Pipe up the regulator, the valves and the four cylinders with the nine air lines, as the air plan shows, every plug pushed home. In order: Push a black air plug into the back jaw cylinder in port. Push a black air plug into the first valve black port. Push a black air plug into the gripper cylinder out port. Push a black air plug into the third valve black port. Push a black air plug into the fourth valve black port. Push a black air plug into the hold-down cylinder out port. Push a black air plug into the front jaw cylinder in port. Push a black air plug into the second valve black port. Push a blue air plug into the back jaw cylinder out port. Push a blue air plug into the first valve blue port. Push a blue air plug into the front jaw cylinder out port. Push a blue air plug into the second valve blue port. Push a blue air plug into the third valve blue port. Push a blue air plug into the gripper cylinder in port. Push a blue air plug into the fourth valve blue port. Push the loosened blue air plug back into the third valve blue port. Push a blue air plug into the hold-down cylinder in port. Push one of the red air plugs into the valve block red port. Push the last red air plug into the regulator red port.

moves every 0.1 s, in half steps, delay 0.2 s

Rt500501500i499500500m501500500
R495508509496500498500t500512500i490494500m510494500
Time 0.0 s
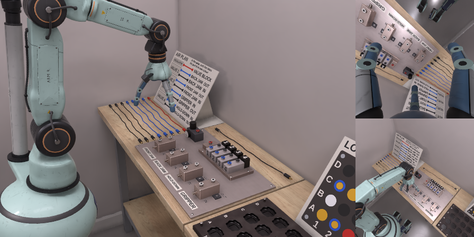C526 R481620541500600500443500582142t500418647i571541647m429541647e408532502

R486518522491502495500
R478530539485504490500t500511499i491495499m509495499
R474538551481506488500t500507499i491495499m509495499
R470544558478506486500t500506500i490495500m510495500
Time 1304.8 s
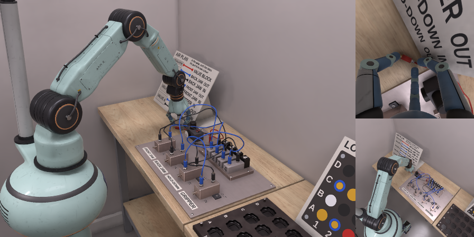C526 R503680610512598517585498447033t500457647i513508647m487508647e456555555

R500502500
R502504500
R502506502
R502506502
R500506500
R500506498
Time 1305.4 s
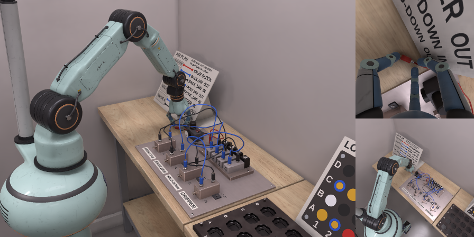C526 R503681610512598516585498447033t500457647i513508647m487508647e457556555

R500508500
R500506500
R500504500t500501500
hold
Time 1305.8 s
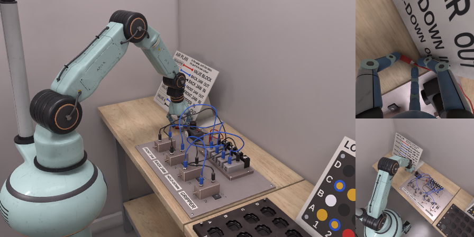C526 R503683610512598517585498447033t500456647i513508647m487508647e457557556

Rt500502499
hold
Rt500502499
Rt500502500
Rt500499501i492496499m508495499
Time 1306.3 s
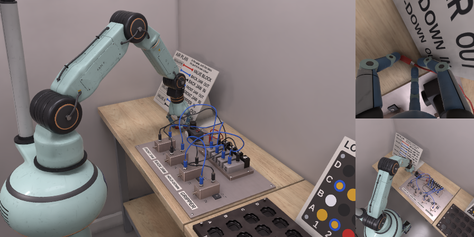C526 R503683610512598517585499447032t500458646i513507647m487508647e457557556

Rt500500502
Rt500499502
hold
hold
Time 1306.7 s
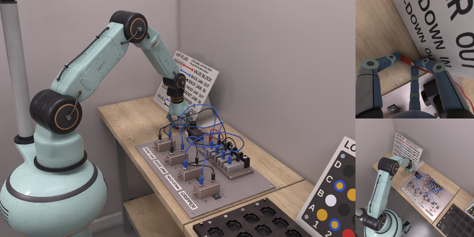C526 R503683610512598517585499447025t500457647i508505647m492504647e457557556

Rt500499499i497498498
Rt500499498
Rt500499497
Rt500500498
Rt500502499
Rt500503501
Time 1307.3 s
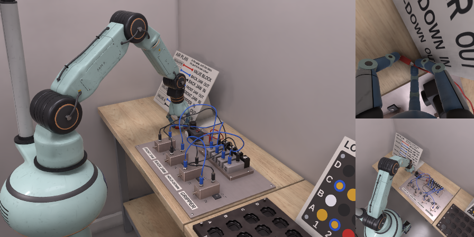C526 R503683610512598517585499447025t500456645i508504647m492504647e457557556

Rt500505502
Rt500506503
Rt500506503
hold
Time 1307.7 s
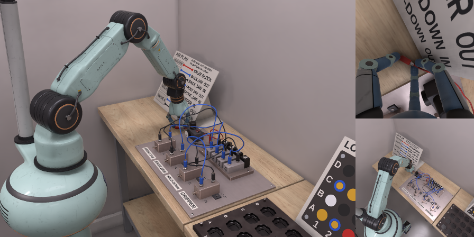C526 R503682610512598517585499447024t500458648i509505647m492504647e457557556

Rt500504500
Rt500502498
R502502500t500500496
R502498500t500496495
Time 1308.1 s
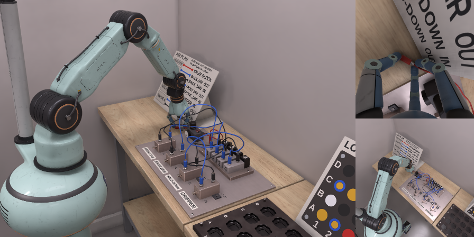C526 R503682610512598517585499447024t500458648i509505647m492504647e457557556

R500490500t500496495
R498484500500500498500t500497498
R498482500498500498500t500500502
R498482498494500499500t500502504
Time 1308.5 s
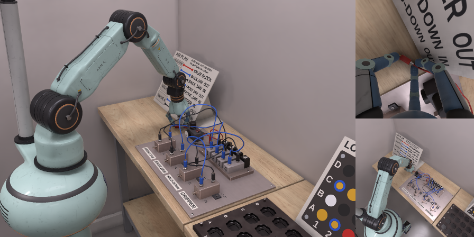C526 R503680610513598517585498447026t500454643i509504647m492503647e457555555

R496480500492500497500
R496480500489498495500
R498480500489498495500t500501500
R498482500489498495500
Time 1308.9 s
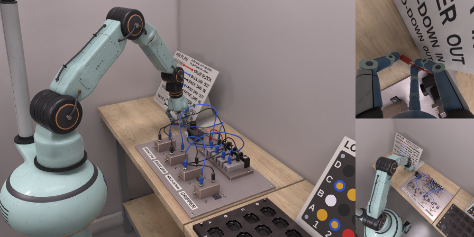C526 R502676610515598511585493448025t500456647i509504647m492503647e454553555

R498480500489498495500
R496480500487498495500
R494480501487500495500
R494480501489500495500
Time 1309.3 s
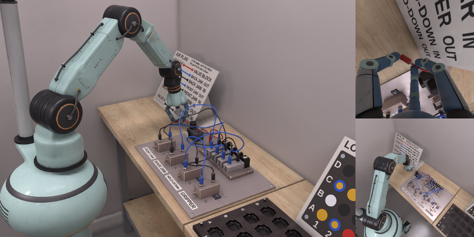C526 R502672609519598502585485450025t500456647i509504647m492503647e452552556

R496482500491498495500
R496486500492498497500
R498492498
hold
